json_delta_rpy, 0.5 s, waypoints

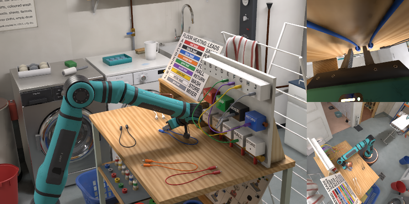R 736 -25 18, -11 81 -58, -99 -14 0, 29. Camera -379 -1627 932, 50 78 -37, 83 -56 -4

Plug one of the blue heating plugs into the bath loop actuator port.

{"arm": {"position": {"x": -0.4, "y": 0.2, "z": -1.2}, "rotation": {"roll": 0.1, "pitch": 0.1, "yaw": 0.0}, "grip": 0.00}}
